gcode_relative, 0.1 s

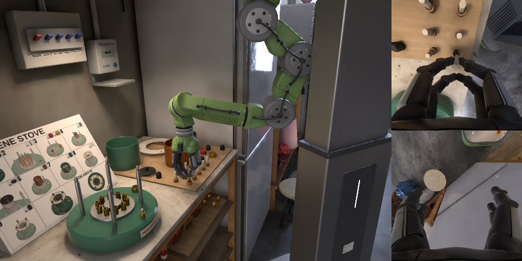R 466 -296 226, 0 0 -100, 0 100 0, 126, tips 18 -74 147, 18 74 147, -18 74 147, -18 -74 147. L 193 399 63, 0 0 -100, -71 -71 0, 3, tips 18 9 146, 18 -10 146, -18 -5 145, -18 5 145. Base. Camera -660 726 542, 87 -37 -33, -41 -91 -4

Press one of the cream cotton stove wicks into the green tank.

T2 G91 G1 X0.0 Y0.0 Z0.0 A0.0 B0.0 C0.0 S0.0
